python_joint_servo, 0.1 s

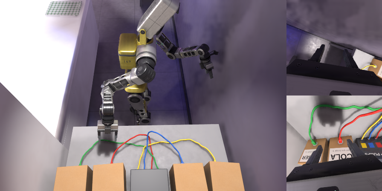R joints -52 -7 111 127 53 -97 2, -157 -544 172, -8 -46 -88, 98 11 -15, 80. L joints 41 -10 -33 95 13 -106 57, 500 -43 180, 41 -24 -88, 19 -92 33, 60. Torso joints 484. Base. Camera 56 -951 1272, -1 55 -84, 100 3 1
right.servo_j([-0.901, -0.122, 1.939, 2.217, 0.923, -1.688, 0.043])
right.gripper.move(0.080)
left.servo_j([0.721, -0.177, -0.573, 1.656, 0.219, -1.852, 0.991])
left.gripper.move(0.060)
torso.move(0.484)
base.move(0.000, 0.000, 0.000)

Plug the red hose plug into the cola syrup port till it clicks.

finish()
